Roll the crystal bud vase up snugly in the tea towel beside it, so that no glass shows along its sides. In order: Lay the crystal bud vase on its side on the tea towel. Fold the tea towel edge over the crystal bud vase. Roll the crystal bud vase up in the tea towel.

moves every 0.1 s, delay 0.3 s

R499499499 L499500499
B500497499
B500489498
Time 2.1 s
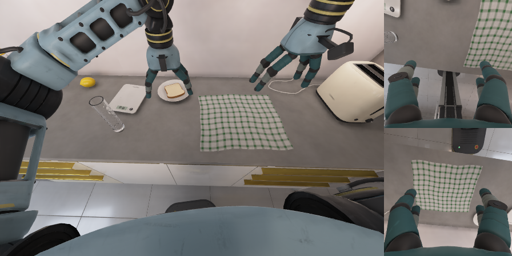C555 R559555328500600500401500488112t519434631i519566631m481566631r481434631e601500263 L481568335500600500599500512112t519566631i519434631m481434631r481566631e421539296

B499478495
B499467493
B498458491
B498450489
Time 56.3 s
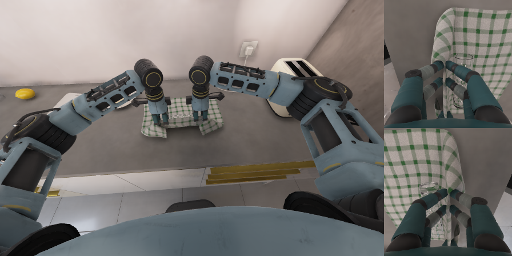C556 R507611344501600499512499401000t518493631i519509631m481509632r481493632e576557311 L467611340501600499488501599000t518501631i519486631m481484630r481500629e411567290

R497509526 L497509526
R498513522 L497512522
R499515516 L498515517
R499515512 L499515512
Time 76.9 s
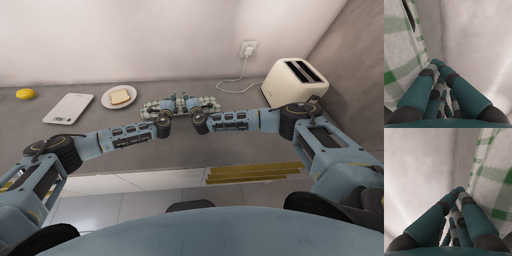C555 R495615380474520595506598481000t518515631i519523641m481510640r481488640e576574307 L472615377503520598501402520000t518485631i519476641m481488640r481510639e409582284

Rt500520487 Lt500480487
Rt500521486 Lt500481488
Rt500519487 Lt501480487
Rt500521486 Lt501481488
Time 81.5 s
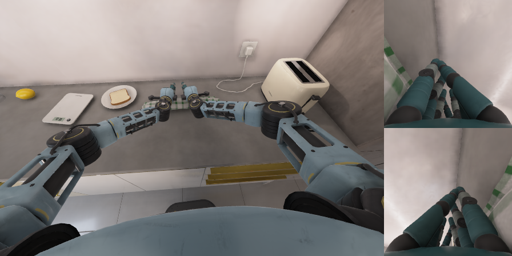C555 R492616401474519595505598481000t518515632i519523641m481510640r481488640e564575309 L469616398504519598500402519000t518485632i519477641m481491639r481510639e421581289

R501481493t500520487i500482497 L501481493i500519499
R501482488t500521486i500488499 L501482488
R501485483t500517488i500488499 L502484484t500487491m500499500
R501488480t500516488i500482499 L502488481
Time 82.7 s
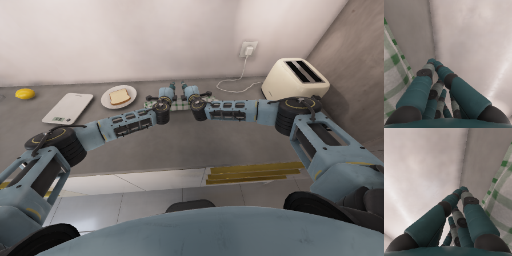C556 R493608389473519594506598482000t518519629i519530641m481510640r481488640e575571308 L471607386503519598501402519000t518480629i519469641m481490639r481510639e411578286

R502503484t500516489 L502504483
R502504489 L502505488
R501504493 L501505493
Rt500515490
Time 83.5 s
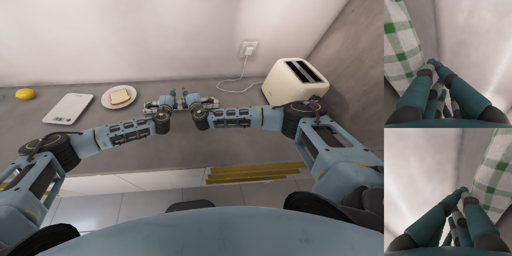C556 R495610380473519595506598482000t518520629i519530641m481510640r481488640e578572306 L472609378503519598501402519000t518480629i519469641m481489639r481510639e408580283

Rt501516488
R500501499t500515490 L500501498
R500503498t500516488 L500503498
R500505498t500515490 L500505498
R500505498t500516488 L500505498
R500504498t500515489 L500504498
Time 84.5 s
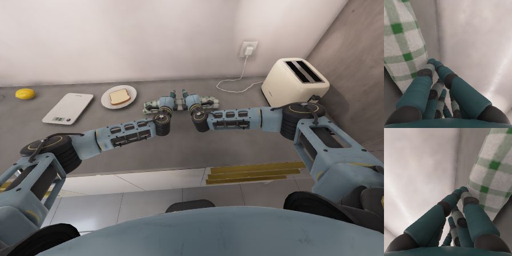C556 R494612380473519594505598482000t518519629i519530641m481510640r481488640e577574306 L472611377503519598501402519000t518480629i519469641m481489639r481510639e409581283

R500502499t500515490i500478498 L500502499i500521498
Rt500516489i500475497 Li500523498
Rt500514490i500473496 L500502499i500526497
R500501501t501516489i500471496 L500502500t500485490i500528496
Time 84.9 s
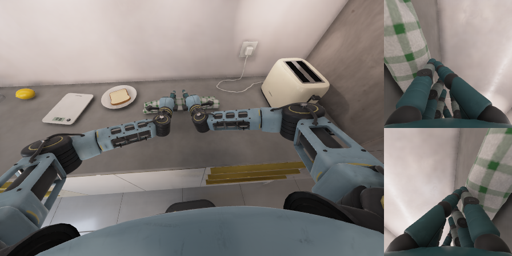C555 R495612380473519595506598482000t518520629i519530641m481510640r481488640e577574306 L472612377503519598501402519000t518480629i519470641m481489639r481510639e409582283

R500501503t501515490i500469495 L500501503t500486490i500530496
R500501506t500516488i500469495 L499501506i500531495
R499501508t500515490i500467494 L499501509t500485489i500533494
R499502510t500517488i500465493 L498501511i500534493
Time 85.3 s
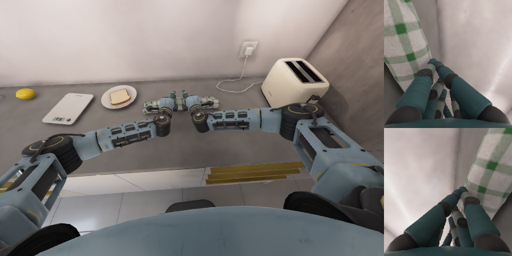C555 R495613380473519595506598482000t518519629i519529641m481510640r481488640e577574306 L472612377503519598501402518000t518481629i519471641m481489639r481510639e409582283

R499502511t500516489i500464492 L499502511t500484489i500536492
R499502511t500517488i500461491 L499502511t501483488i500537491
R498502512t500516489i500459490 L498502511i500538490
R499503512t501517488i500458489 L498502511i500539489
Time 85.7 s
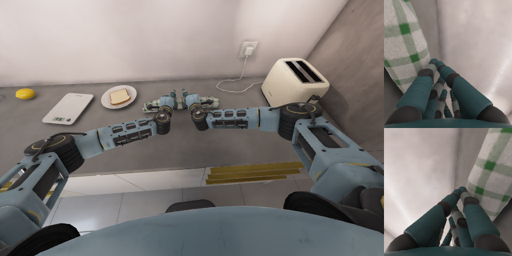C555 R494613383473519595506598482000t518519630i519528641m481510640r481488640e576574307 L472613381503519598501402519000t518483631i519474641m481489639r481510639e410582284

R499502511t501516489i500456488 L498502511t500482488i500540489
R499502511t501517488i500454487 L499501511i500542488
R499502511t500516489i500452486 L499502512t500482488i500543487
R498503512t500517488i500451485 L498503512i500545486
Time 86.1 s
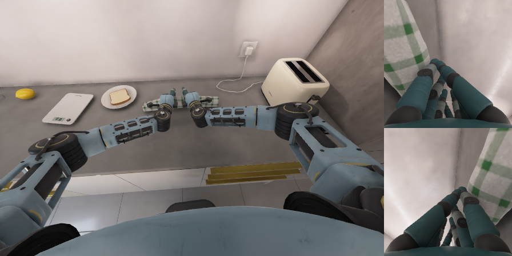C555 R494614387473519595506598482000t518518630i519527641m481510640r481488640e574574307 L471614384503519598501402519000t518484631i519475641m481489639r481510639e412582285

R498503512t500516489i500450484 L498503512i500547485
R498502512t500518487i500449483 L499503511i500549483
R498502512t500518488i500448482 L498503512i500549483
R499502512t501520486i500447480 L498503512i500550482
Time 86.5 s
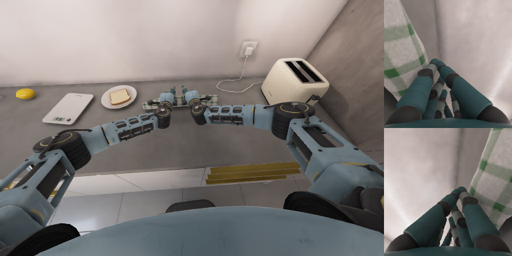C555 R493614392473519595506598482000t518517631i519525641m481510640r481488640e571574308 L471614389503519598501402519000t518484631i519475641m481489639r481510639e414581286

R499503513t501519488 L498503512i500551481
R498503512t501520486 L498503512i500553480
R498502512t500519488 L498503512i500554479
R498502511t500520486 L499502511i500553479
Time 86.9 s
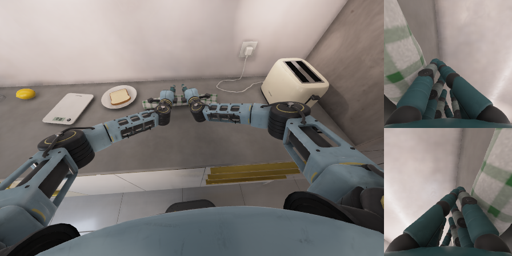C555 R493615396473519595506598482000t518516631i519524641m481510640r481488640e569575308 L470614393503519598501402519000t518484631i519476641m481489639r481510639e417581288

R498502511t500519487 L499502511
R499502511t501520486 L498502512i500552480
R499502512t501519487 L498503513
R498503512t501521486 L498503513
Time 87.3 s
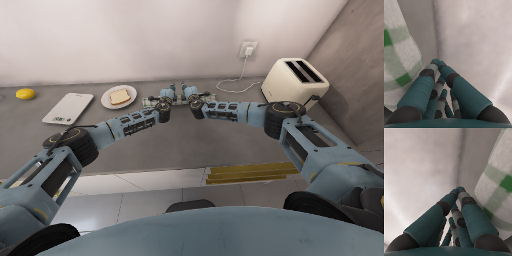C555 R492615400473519594506598482000t518515631i519524641m481510640r481488640e566575309 L470615397503519598501402519000t518485631i519477641m481489639r481510639e419581289

R498503513t500520487 L498503512
R498503512t500521486 L498503512
R498503512t500519487 L498503512
R499503512t500521486 L498503512
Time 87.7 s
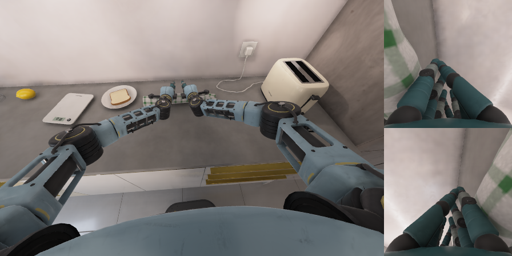C555 R492615404473519594506598482000t518515631i519523641m481510640r481488640e562575309 L469615401503519598501402519000t518485631i519477641m481490639r481510639e423580291

R499503512t501519487 L498503511
R499502511t501521486 L498503511
R498502511t501520487 L498503511
R498502512t500521486 L498503512
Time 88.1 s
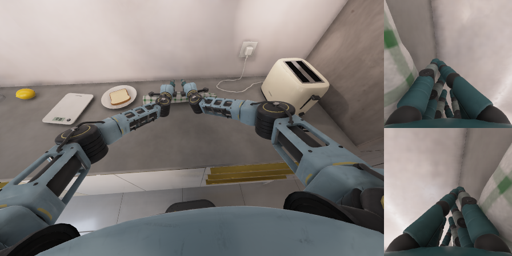C555 R491616408473520594506598481000t518515632i519523641m481510640r481488640e559575309 L468615405503519598501402519000t518485631i519477641m481490639r481510639e426580291

R498503513t500519487 L498503512
R499503511t500520486 L498503511
R499504508t501519487 L498504508
Rt501521486 Lm500498501
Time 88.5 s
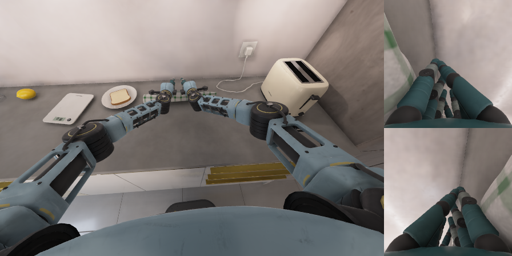C555 R491616412473520594506598481000t518515631i519523641m481510640r481488640e554575310 L468615409503520598501402520000t518485631i519477641m481491639r481510639e431579293

R500503502t501520487
Rt500521486 L499503500
R500503500t500519487
Rt500521486m500502500 Lm500499500
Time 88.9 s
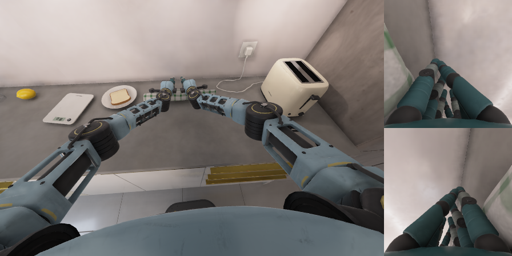C555 R490616414473521594506598480000t518515631i519523641m481509640r481488640e551575309 L468616412503521598501402520000t518485631i519477641m481489640r481510639e434579294

Rt500520487 Lm500498500
Rt501521486 Lm500500499
Rt501519487 Lm500501500
Rt501521486m500503500
Rt500519487m500504501
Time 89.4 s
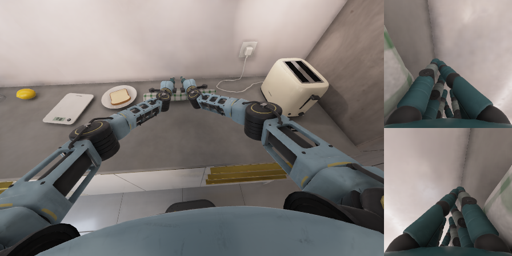C555 R490616414473521594506598480000t518515631i519523641m481509639r481488640e551575309 L468616412503520598502402520000t518485631i519477641m481488640r481510639e434579294

R500502499503501501500t500521486
R500501499504501501500t500520487m500505501 L499501499503500499500m500499500
R500500498t501521486 L499500499504500498500m500498500
R500499498t501519487 L499499498m500500499
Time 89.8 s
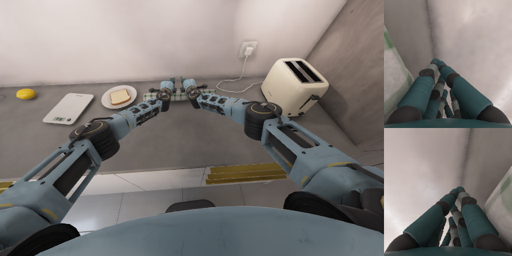C555 R490616414474521594506598480000t518515632i519523641m481510639r481488640e551575309 L468616412503520598501402520000t518485631i519477641m481489640r481510639e434579294

R500498498503500501500t501521486 L500498498m500501500
R500496498t500520487 L500497498
R500495498t500521486 L499495498
R500492498t500519487 L499492498
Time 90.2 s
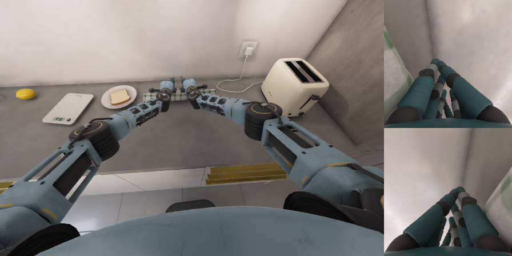C555 R490615414474519595505598482000t518515632i519523641m481511640r481488640e551576309 L468615411503519598500402519000t518485631i519477641m481489640r481510639e433579293

R501487497t501521486m500500501 L498487497m500499500
R503481498t501520487i500478496m500499500 L498481497501500500500i500544486
R507474498t501521486i500488499m500498500 L494474496i500519497m500500499
R511466498500500500500t500518488i500489499m500497499 L489466495500500500500i500512499m500501500
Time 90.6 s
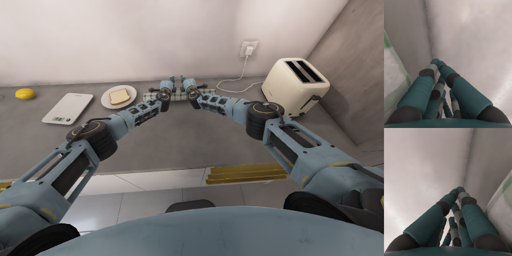C556 R490614413474518595504598483000t518515632i519523641m481513640r481488640e553575308 L467613411503518598500402518000t518485631i519477641m481489640r481510639e432579292

R517462498498500500500t500517488i500483499 L483462494497500500500i500511499
R522460496494500498500t500515490 L478461491493500500500i500517499
R525464495490500497500t500516488 L476464489489500500500
R526470493486500496500t500514490 L477470487486501500500m500499500
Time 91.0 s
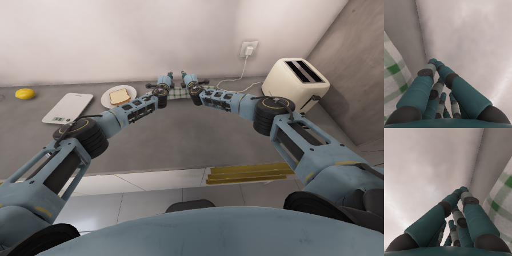C556 R493604413474518595504598483000t518520629i519530641m481510640r481488640e560570310 L465604410503518598500402518000t518481630i519471641m481490640r481510639e424575292

R524477492484500496500t500516489 L479477487484501501500
R523482492483500496500t500515489 L480483487483501501500m500500499
R522487492483499496500t500516488 L481487487483500501500m500500499
R521490492483499495500t500515490 L481490487483500500500
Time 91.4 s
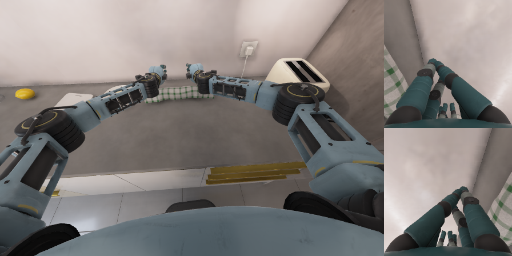C556 R501595412475530592508595471000t518520629i519530641m481510639r481488640e571559311 L457594406503531595500405531000t518481629i519471641m481489640r481510639e413565291

R519492492484499496500 L483492488483500500500
R517494492485500496500 L485494489484501500500m500501500
R514495493487500497500 L487496490486501501500
R511497494489500497500t501516488 L491498492489501500500
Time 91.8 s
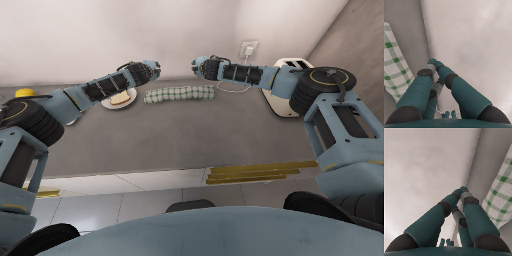C556 R508592409477547585512588454000t518520629i519530641m481510639r481488640e576549311 L451591403503547588501412547000t518481629i519471641m481490639r481510639e408556290

R507498496492500498500t501515490 L494499494492500500500m500500501
R504499497t500516488
Rt500515490 Lm500499500
R501499498t500516488
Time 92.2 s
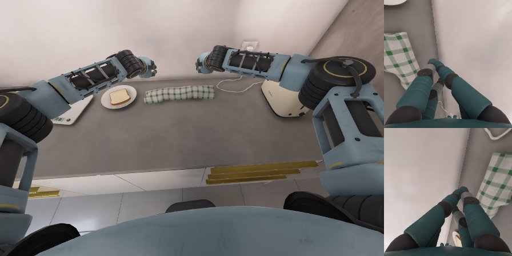C556 R512591408478559578515581443000t518520629i519530641m481510639r481488640e577545310 L448591400503559581501419559000t518481629i519471641m481490639r481510639e406553290

Rt500515490
Rt500516488 Lm500499500
Rt500515489
Rt500516488 Lm500499500
Rt500516489 Lm500499500
hold
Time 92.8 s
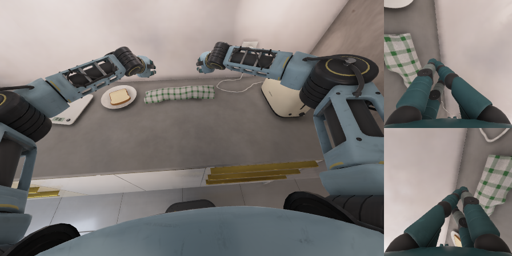C556 R512591407479560577515580442000t518519629i519530641m481510639r481488640e577545310 L447591400503560580501420560000t518481629i519471641m481489640r481510639e407552290

hold
Lm500501500
Rt501514490
Rt501516489
Rt500514490
Rt500516489 Lm500499500
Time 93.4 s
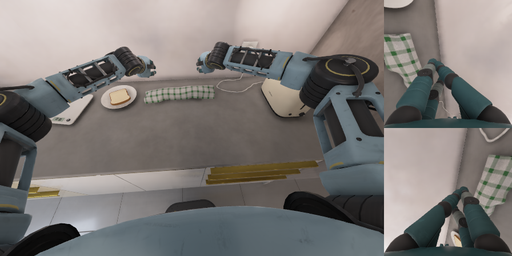C556 R512591407479560577515580442000t518520629i519530641m481510639r481488640e577545310 L447591400503560580501420560000t518481629i519471641m481489640r481510639e407552290

Rt500514490
Rt500516489
Rt500514490
Rt500516489 Lm500499500
Rt501514490
Rt501516489
Rt500514490
Rt500516489
Rt500514490
Rt500516489
Rt500514490
Rt500516489
Rt500514490
Rt501515489
Rt501514490
Rt500516489
Rt500514490
Rt500516489
Rt500514490
Rt500515489
R501499497t500514490e498497500 L500499497
R504498490498500499500t500516489 L498497489498500500500e495495498
R509496481496500499500t500514490 L496495479496500500500
R514493468493500498500t501515489 L493492466493500501500
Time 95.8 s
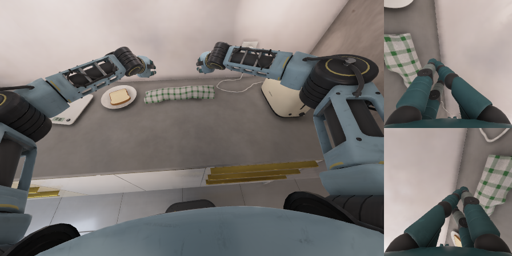C556 R512591407479560577515580442000t518520629i519531641m481510639r481488640e577544310 L447591400503560580501420560000t518481629i519471641m481488640r481510639e406552290

R519490459491500497500t501514490 L492490456490500501500
R521490453489500497500t500516489 L491488449488500501500
R522490450488500497500t500514490 L491488446488500500500
R522490450487500497500t500515489 L490489446487500500500
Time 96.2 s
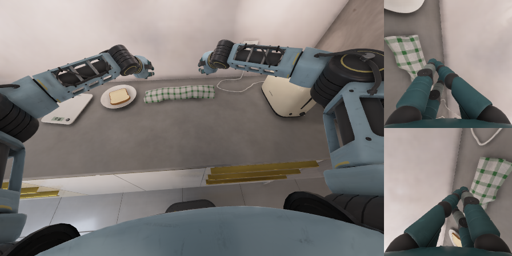C556 R516588400480565574517576438000t518520629i519531641m481510639r481488640e583540307 L446588391502565576501424565000t518481629i519471641m481488640r481510639e401548286

R522490449487499496500t500514490e528487481 L489489446487501500500
R523490449487499496500t500516489 L489489446487501501500
R522489449487499496500t500514490 L489489446487501501500
R521490452488500497500t500515489 L490490449487500501500
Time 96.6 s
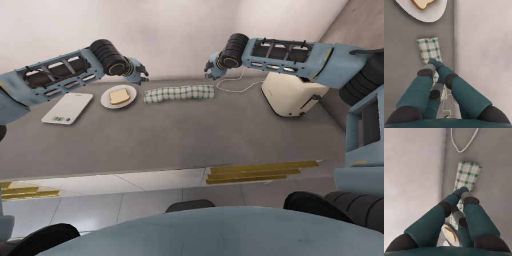C556 R523586384482574565519567429000t518520629i519531641m481510639r481488640e594537302 L443585375502574567501433574000t518481629i519471641m481488640r481510639e392545279

R519491456489500497500t500514490 L491491453488500500500
R516493465491500497500t501515489 L493493462490500500500
R512494473493500498500t501514490 L495494471493500500500
R507496483t500515489 L497497482495500500500
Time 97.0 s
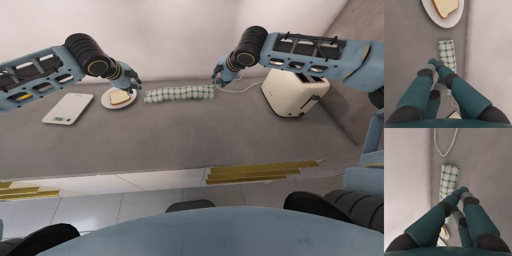C555 R530583369485582556521558421000t518520629i519531641m481510639r481488640e602535295 L439583358502582557502443582000t518481629i519471641m481488640r481510639e386543271

R503498491497500499500t500514490
Rt500515489
Rt500514490
Rt500516489 L500499499
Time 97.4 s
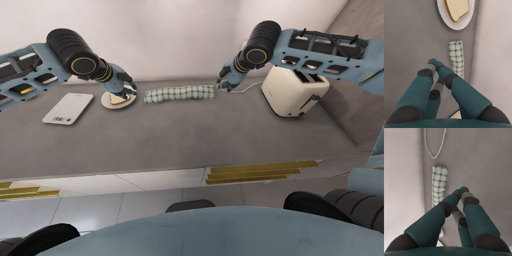C555 R533582362486585551522553418000t518520629i519531641m481510639r481488640e605534293 L438581351502585552502448585000t518481629i519471641m481488640r481510639e384543268

Rt500514490
Rt500515489 Lt501490494i500514499m500497500r500504501
Rt500514490 Lt501512506i500501500m500483501r500518502
Rt501515489 Lt500540511i500481497m500464498r500537499
Rt501514490 Lt500566507i500467492m500455493r500548493
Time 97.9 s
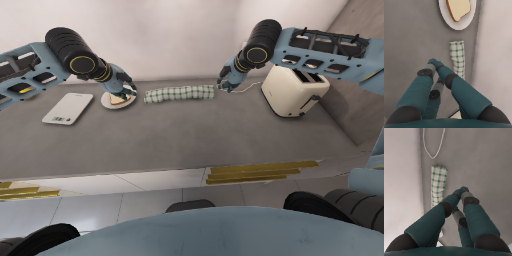C556 R533582362486586550523552418000t518520629i519531641m481510639r481488640e605534293 L438581351502586552502448586000t518481629i519471641m481488640r481510639e384543268

Rt500515489 Lt500570496i500465490m500460490r500541490
Rt500514490 Li500477491
Rt500515489 Lt500524492
Rt500514490
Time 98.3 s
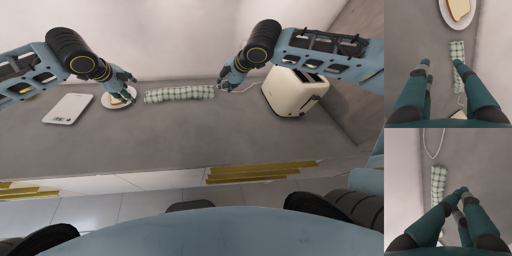C556 R533582362486586550523552417000t518520629i519531641m481510639r481488640e605534293 L438581351502586551502448586080t518542639i519445637m481447637r481554636e384543268

Rt500515489
Rt500511492i500484499m500503501r500496500
Rt500489505i500498500m500518502r500483501 Lt500501500
Rt500461512i500518497m500537499r500464498
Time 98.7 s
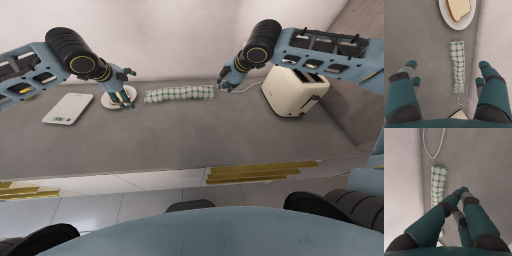C556 R533582362486586550523552418000t518520629i519531641m481510639r481488640e605534293 L438581351502586552502448586112t518565631i519434631m481434632r481566631e384543268

Rt500435508i500532492m500548493r500454493
Rt500429498i500534490m500541490r500460490
hold
Rt500474492
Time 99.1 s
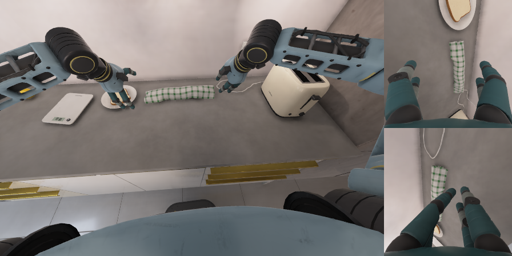C556 R533582362486586550523552417043t518485640i519543640m481540640r481459640e605534293 L438581351502586552502448586112t518566631i519434631m481434631r481566631e384543268

hold
hold
hold
hold
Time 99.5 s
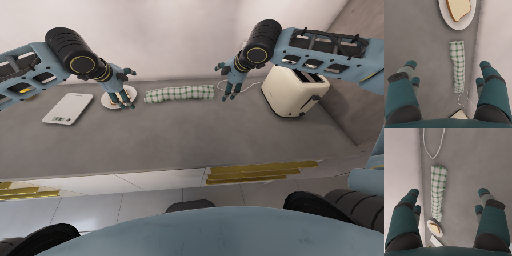C556 R533582362486586550523552418112t518435632i519565632m481565631r481435631e605534293 L438581351502586552502448586112t518566631i519434631m481434631r481566631e384543268

hold
hold
hold
hold
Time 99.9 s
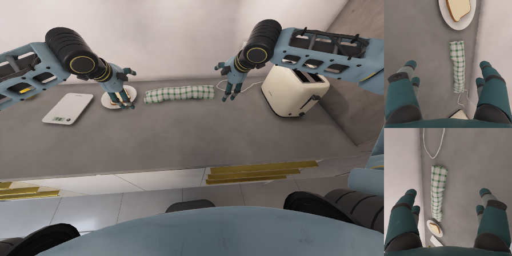C556 R533582362486586550523552417112t518434632i519566631m481566631r481434631e605534293 L438581351502586552502448586112t518566631i519434631m481434631r481566631e384543268

hold
hold
hold
hold
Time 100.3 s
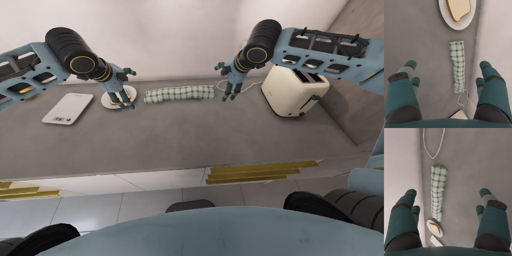C556 R533582362486586550523552417112t518434632i519566631m481566631r481434631e605534293 L438581351502586552502448586112t518566631i519434631m481434631r481566631e384543268

done
